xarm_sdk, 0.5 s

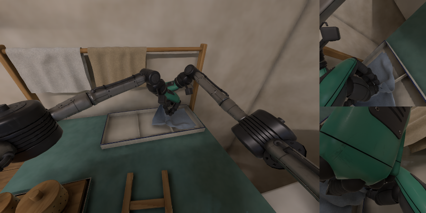R 701 -93 95, 30 5 -95, 14 99 10, 0, tips 16 41 125, 25 51 126, 6 47 125, -10 43 56, -22 41 51. L 592 -105 97, 20 7 -98, -21 98 2, 0, tips 14 -38 124, 23 -49 125, 5 -48 126, -11 -43 56, -22 -42 51. Base. Head -6 26. Camera 149 -9 424, 83 -9 -55, -10 -100 1
right.set_servo_cartesian([701.3, -92.9, 95.0, 174.3, 16.6, 170.1])
right.set_gripper_position(0)
right.move_thumb(15.6, 40.7, 124.8)
right.move_index(24.7, 51.5, 126.1)
right.move_middle(6.1, 46.6, 124.9)
right.move_ring(-10.1, 43.0, 56.2)
right.move_little(-21.8, 41.4, 51.1)
left.set_servo_cartesian([592.1, -104.6, 96.9, 178.5, 12.0, -167.9])
left.set_gripper_position(0)
left.move_thumb(13.8, -38.0, 124.2)
left.move_index(22.9, -49.1, 124.8)
left.move_middle(4.9, -47.6, 125.5)
left.move_ring(-10.5, -42.5, 56.0)
left.move_little(-22.0, -41.7, 50.7)
base.move(0.0, 0.0, 0.0)
head.move(-5.6, 25.8)

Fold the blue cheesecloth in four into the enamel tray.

right.set_servo_cartesian([707.9, -146.6, 86.2, 170.7, 19.1, 167.9])
right.move_thumb(16.2, 50.4, 121.6)
right.move_index(22.6, 45.7, 123.8)
right.move_middle(5.7, 42.9, 122.7)
right.move_ring(-10.3, 42.8, 55.9)
right.move_little(-21.4, 41.4, 51.1)
left.set_servo_cartesian([597.4, -160.8, 86.9, 176.2, 15.9, -166.6])
left.set_gripper_position(3)
left.move_thumb(17.0, -55.4, 117.7)
left.move_index(21.0, -42.0, 121.7)
left.move_middle(5.3, -38.9, 120.6)
left.move_ring(-10.7, -42.8, 55.6)
left.move_little(-21.4, -41.3, 51.3)
base.move(-0.2, 0.0, 0.0)
